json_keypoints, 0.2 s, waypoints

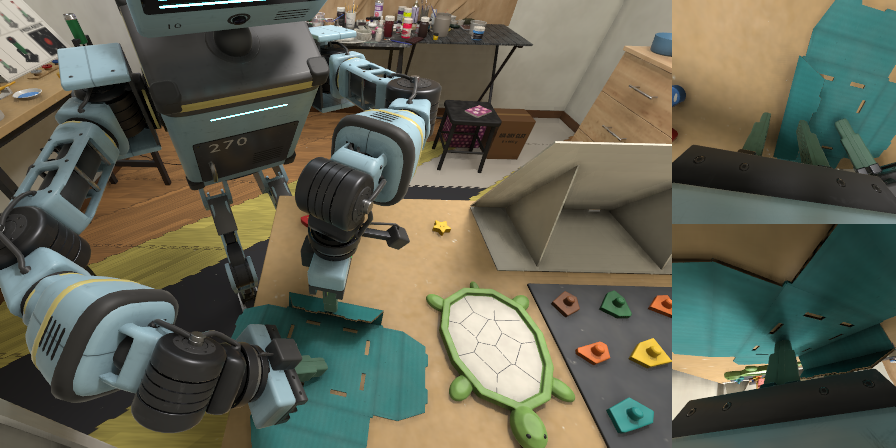R 663 -89 818, 3 70 -71, -100 1 -2, 0. L 587 -18 863, 0 1 -100, 75 -66 -1, 38. Base. Camera 829 -160 1300, -61 36 -70, 49 87 2
{"right": {"points": [660.2, -173.6, 903.5, 673.3, -89.6, 818.3, 653.3, -89.3, 817.8]}, "left": {"points": [586.7, -19.2, 983.2, 608.3, -37.0, 863.0, 565.0, 1.0, 863.4]}, "base": [0.0, 0.0, 0.000]}

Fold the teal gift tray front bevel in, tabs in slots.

{"right": {"points": [660.6, -171.7, 891.9, 672.3, -88.6, 805.6, 652.3, -88.5, 805.3]}, "left": {"points": [594.5, -24.1, 969.2, 615.4, -42.1, 848.9, 572.0, -3.9, 849.5]}, "base": [0.3, -0.3, 0.001]}
